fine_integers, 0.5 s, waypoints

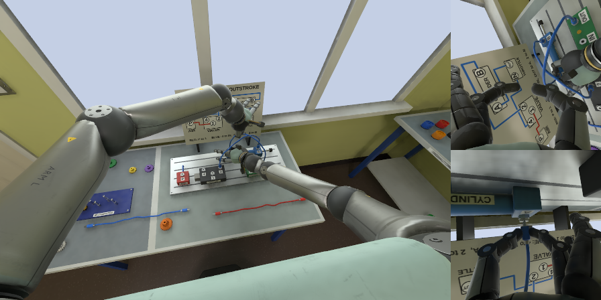R 715 -148 85, 80 26 -54, -30 95 3, 6, tips 0 -13 144, 23 79 145, 0 11 147, -23 78 145. L 681 -204 292, 49 -38 -79, -62 49 -62, 17, tips 0 18 129, 23 -102 129, 0 -17 130, -23 -102 129. Base. Camera 130 -15 845, 61 -11 -79, -18 -98 0
71457,-14817,8514,-3050,21226,2054,647,0,-1326,14388,2303,7851,14456,0,1090,14652,-2303,7789,14525,68128,-20357,29152,-11923,24505,-8429,1697,0,1788,12855,2303,-10234,12900,0,-1678,13046,-2303,-10229,12943,0,0,0

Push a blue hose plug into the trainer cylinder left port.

71375,-14873,7870,-3055,21271,2048,0,0,1422,12822,2303,7815,14472,0,-3059,11717,-2303,7824,14489,68169,-20374,29115,-11924,24511,-8428,1733,0,1758,12915,2303,-10219,12913,0,-1690,13038,-2303,-10258,12916,-14,-14,-3
